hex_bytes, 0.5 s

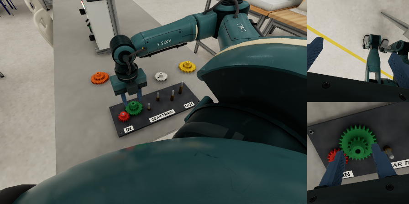R -81 407 333, 0 100 0, 91 0 41, 45. L -490 136 -97, 0 100 0, 67 0 74, 110. Base. Head -48 52. Camera 475, 0 78 62, 100 0 0

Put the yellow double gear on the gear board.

92AAB45B281180F91597B800800800800800800000800800800800800
